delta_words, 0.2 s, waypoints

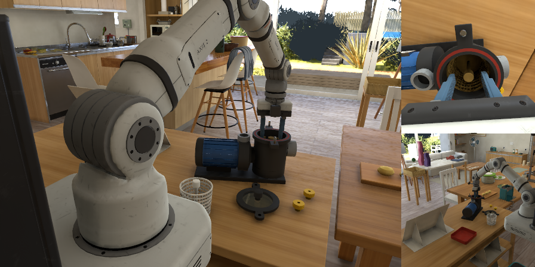R 250 368 947, 0 100 -1, 99 0 -11, 51. Base. Camera 528, 0 36 93, 100 -1 0

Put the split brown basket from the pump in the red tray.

R right 1 down 18 tipaway 0 B500500500
